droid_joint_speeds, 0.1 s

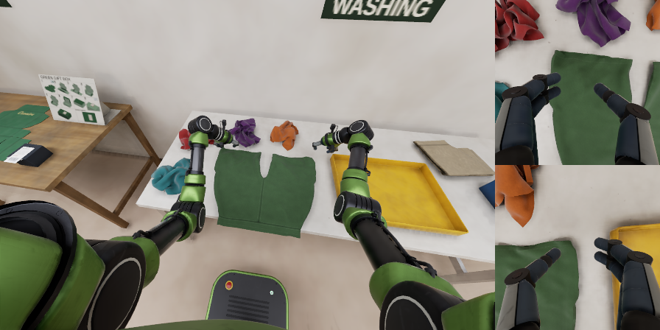R joints 14 44 58 45 -90 73, 786 -301 123, 41 1 -91, 0 -100 -1, 50, tips 0 -34 146, 12 33 147, -12 33 147. L joints 5 29 89 43 -93 86, 717 198 153, 47 0 -88, -1 -100 -1, 49, tips 0 34 145, 12 -33 147, -12 -33 147. Torso joints 571. Base. Head 8 52. Camera 107 6 790, 61 9 -79, 14 -99 0

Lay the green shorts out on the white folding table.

[-0.02, 0.02, -0.05, -0.01, 0.02, 0.00, 0.60, 0.000, 0.000, 0.000, 0.000, 0.000, 0.000, 0.000, 0.000, 0.000, 0.01, 0.02, -0.05, 0.01, 0.01, -0.02, 0.60, 0.000, 0.000, 0.000, 0.000, 0.000, 0.000, 0.000, 0.000, 0.000, 0.000, 0.130, 0.139, 0.00, 0.00, 0.00]
